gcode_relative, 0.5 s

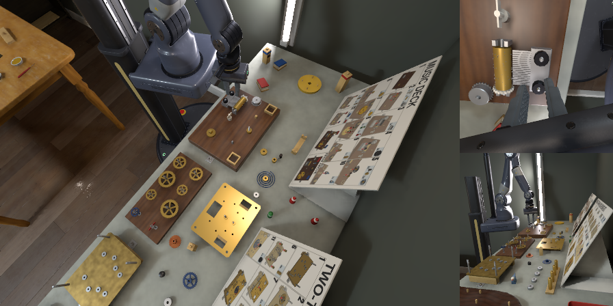R 281 -77 64, 1 0 -100, -100 -2 -1, 25. Base. Camera 470 -598 720, -18 39 -90, 96 27 -8

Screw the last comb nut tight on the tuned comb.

G91 G1 X-0.4 Y0.3 Z-0.1 A0.0 B0.0 C0.2 S7.8
